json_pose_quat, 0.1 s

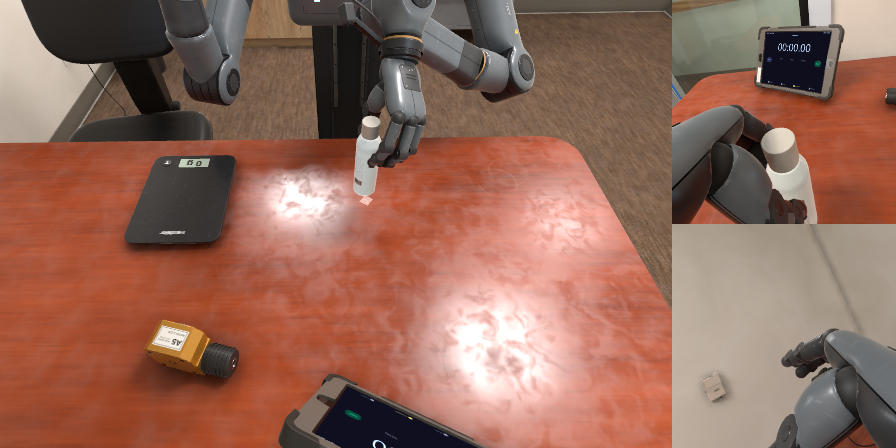R 517 -373 478, 92 29 -26, 37 -84 40, 96, tips 17 -13 122, 29 106 124, 6 107 125, -18 107 121. L 530 17 144, 18 -39 -90, -91 -41 0, 31, tips 17 -22 123, 26 -71 125, 6 -69 124, -14 -64 121. Camera 991 -36 557, -60 -1 -80, 0 100 -1
{"right": {"position": [0.517, -0.373, 0.478], "rotation": [0.039, 0.742, 0.284, 0.606], "gripper": 0.096, "thumb": [0.017, -0.013, 0.122], "index": [0.029, 0.106, 0.124], "middle": [0.006, 0.107, 0.125], "ring": [-0.018, 0.107, 0.121]}, "left": {"position": [0.530, 0.017, 0.144], "rotation": [0.121, 0.820, -0.528, 0.185], "gripper": 0.031, "thumb": [0.017, -0.022, 0.123], "index": [0.026, -0.071, 0.125], "middle": [0.006, -0.069, 0.124], "ring": [-0.014, -0.064, 0.121]}}

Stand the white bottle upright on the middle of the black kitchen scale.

{"right": {"position": [0.516, -0.372, 0.478]}, "left": {"position": [0.530, 0.016, 0.146], "gripper": 0.016, "thumb": [0.019, -0.040, 0.119], "index": [0.025, -0.058, 0.122], "middle": [0.006, -0.064, 0.123], "ring": [-0.015, -0.064, 0.121]}}
